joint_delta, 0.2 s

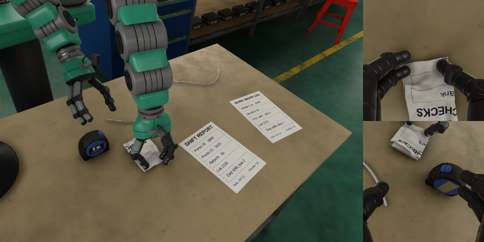R joints -26 9 23 36 31 -21 16, 636 -68 77, 76 -6 -65, 24 -90 36, 93, tips 0 -56 146, 12 54 146, -12 54 147. L joints -5 23 -10 9 3 21 92, 821 -37 19, 22 -3 -97, -35 -93 -5, 34, tips 0 26 146, 12 -25 147, -12 -25 147. Camera 1099 -372 602, -39 60 -70, 74 66 14

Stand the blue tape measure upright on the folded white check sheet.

R507500522501492493519499t500501499i500500500m500500500 L500502500501499497500503t500502501i500500500m500499502
